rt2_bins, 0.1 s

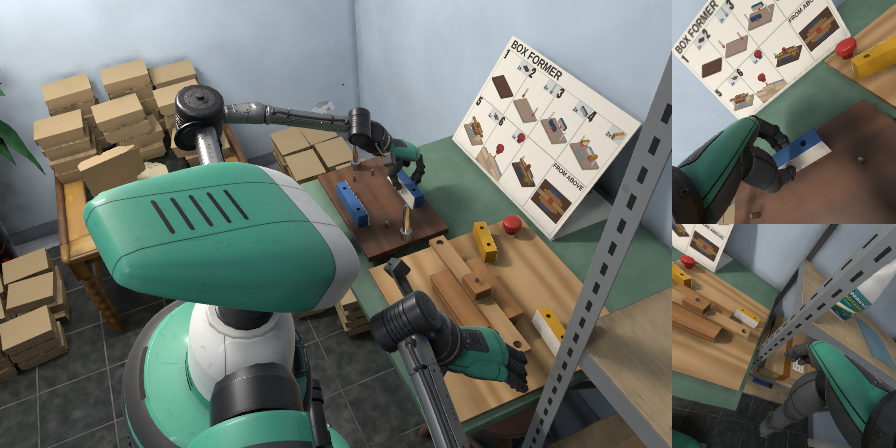R 381 -104 1005, 0 0 -100, 100 0 0, 96, tips 15 -12 123, 21 106 124, 4 106 125, -13 107 122, -28 104 102. L 464 495 850, 1 1 -100, -98 -21 -1, 21, tips 15 -29 124, 24 -65 125, 7 -65 125, -10 -43 56, -22 -42 51. Base. Camera 165 -477 1743, 9 70 -71, 98 -20 -8

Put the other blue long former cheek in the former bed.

0 128 128 128 128 128 128 0 128 128 128 128 128 128 128 128 128 128 128 128 128 128 128 128 128 128 128 128 128 236 126 142 132 129 121 130 128 121 131 128 128 128 128 128 128 128 128 128
